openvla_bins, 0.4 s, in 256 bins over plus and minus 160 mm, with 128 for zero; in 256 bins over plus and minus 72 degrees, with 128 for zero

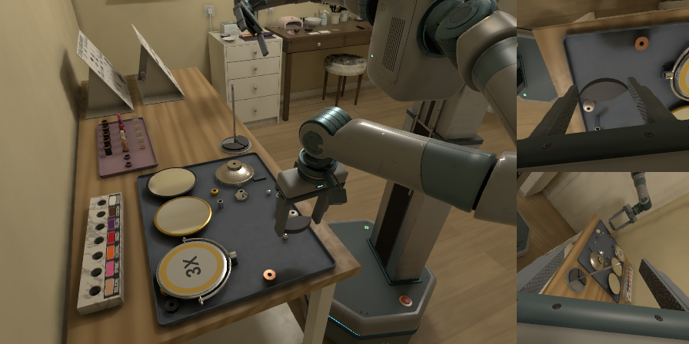R -13 -486 1203, 20 81 -55, -57 -36 -74, 128. L 88 113 720, -9 68 72, -91 23 -34, 83. Base. Camera 614, 0 -81 -58

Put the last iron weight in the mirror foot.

135 139 113 128 128 128 255 128 128 128 128 128 128 146 134 108 128
